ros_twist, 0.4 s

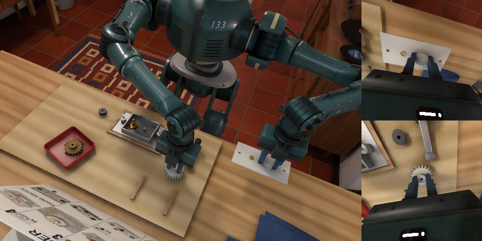R 495 105 53, 0 0 -100, 4 100 0, 20. L 394 344 111, 0 0 -100, -1 100 0, 30. Base. Camera 875 207 737, -62 -17 -77, -39 91 11

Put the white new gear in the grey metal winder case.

right_twist: {linear: {x: -0.018, y: -0.027, z: 0.116}, angular: {x: 0.00, y: 0.00, z: 0.03}}
right_gripper: {position: 0.000}
left_twist: {linear: {x: 0.000, y: 0.000, z: 0.000}, angular: {x: 0.00, y: 0.00, z: 0.00}}
left_gripper: {position: 0.000}
cmd_vel: {linear: {x: 0.000, y: 0.000}, angular: {z: 0.000}}
